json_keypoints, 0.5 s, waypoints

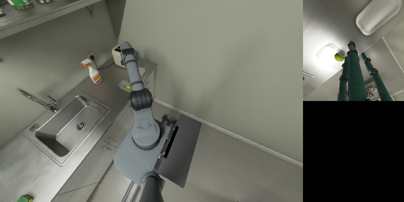R 515 -482 104, 0 0 -100, 0 -100 0, 57. Base. Camera -27 110 847, 25 -47 -84, -88 -47 0
{"arm": {"points": [515.4, -481.5, 223.8, 515.2, -443.5, 103.6, 515.0, -520.8, 104.0]}, "base": [0.0, 0.0, 0.000]}

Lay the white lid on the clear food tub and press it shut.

{"arm": {"points": [515.1, -482.4, 222.9, 514.9, -444.0, 102.9, 514.7, -521.3, 103.0]}, "base": [0.1, -133.9, 0.002]}
